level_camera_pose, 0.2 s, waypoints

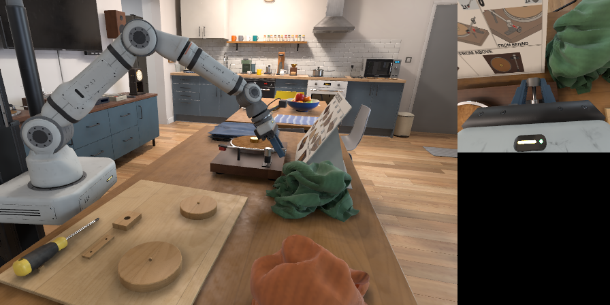R 187 309 900, 53 84 -15, -26 0 -97, 27. Base. Camera 401, 1 33 94, 100 -2 0
R547577475553584485474500403027 B500500500

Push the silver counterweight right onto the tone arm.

R546577475553584485474500403000
